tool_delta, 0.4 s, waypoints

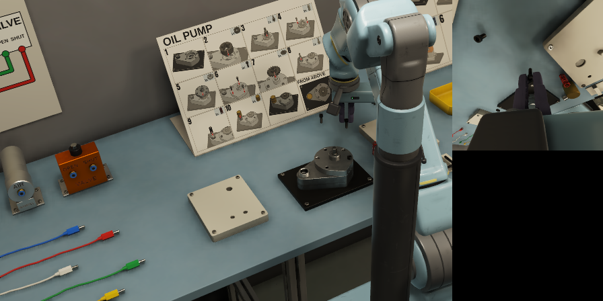R 173 906 1245, 0 100 0, 98 0 -18, 9. Camera 972, -7 61 79, 99 12 0

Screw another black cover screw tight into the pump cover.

R480493444500500464491
